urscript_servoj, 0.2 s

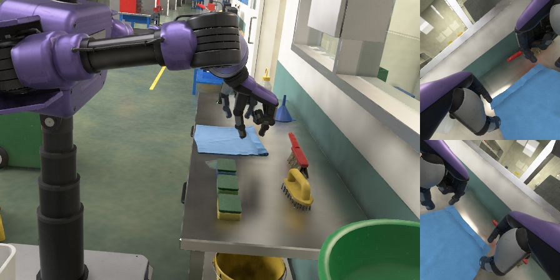R joints 109 13 -104 105 60 -64 82, 727 105 952, 5 4 -100, 93 37 6, 32, tips 26 41 217, 27 123 220, 11 76 130, -17 70 116, -37 68 105. L joints 82 64 -75 131 51 -81 70, 688 363 942, 4 0 -100, -100 -5 -4, 32, tips 26 -41 218, 26 -123 220, 11 -76 130, -18 -70 116, -38 -68 104. Torso joints 400. Camera 522 -1350 1462, 3 93 -36, 100 0 9
servoj([1.9024, 0.2346, -1.8223, 1.8343, 1.0395, -1.1086, 1.4345]) # right
rq_move(207) # right
set_thumb([0.026, 0.041, 0.217]) # right
set_index([0.027, 0.123, 0.220]) # right
set_middle([0.011, 0.076, 0.130]) # right
set_ring([-0.017, 0.070, 0.116]) # right
set_little([-0.037, 0.068, 0.105]) # right
servoj([1.4313, 1.1112, -1.3168, 2.2807, 0.8837, -1.4220, 1.2209]) # left
rq_move(207) # left
set_thumb([0.026, -0.041, 0.218]) # left
set_index([0.026, -0.123, 0.220]) # left
set_middle([0.011, -0.076, 0.130]) # left
set_ring([-0.018, -0.070, 0.116]) # left
set_little([-0.038, -0.068, 0.104]) # left
set_torso([0.400])

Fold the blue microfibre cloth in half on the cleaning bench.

servoj([1.9066, 0.1883, -1.8247, 1.8513, 1.0427, -1.2401, 1.5848]) # right
set_index([0.026, 0.122, 0.220]) # right
set_little([-0.037, 0.068, 0.104]) # right
servoj([1.4129, 1.1155, -1.3226, 2.2961, 0.8793, -1.4274, 1.2373]) # left
set_thumb([0.027, -0.041, 0.217]) # left
set_index([0.026, -0.122, 0.219]) # left
set_little([-0.037, -0.068, 0.104]) # left
